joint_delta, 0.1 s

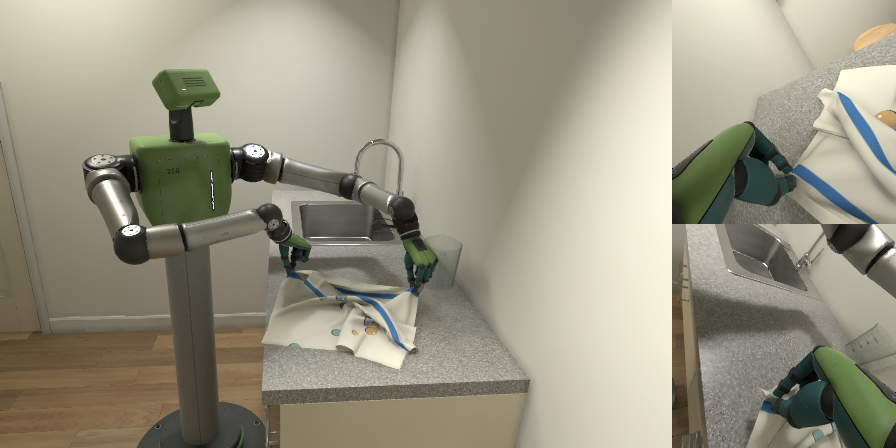R joints 75 0 -82 88 91 -63 -27, 381 214 84, 0 1 -100, -34 94 1, 0, tips 16 38 125, 19 51 126, 6 45 63, -10 43 56, -22 42 51. L joints 60 63 -54 79 67 -59 13, 637 472 86, 0 1 -100, -100 -1 0, 0, tips 15 -37 125, 17 -52 126, 7 -45 63, -10 -43 56, -22 -42 51. Camera 1493 -336 701, -79 50 -36, 52 86 4

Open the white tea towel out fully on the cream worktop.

R514520510511511507504500t500515495i500486494m500500500r500500500l501499501 L510500504511485503517500t501486495i502515494m500500500r500500500l501501501
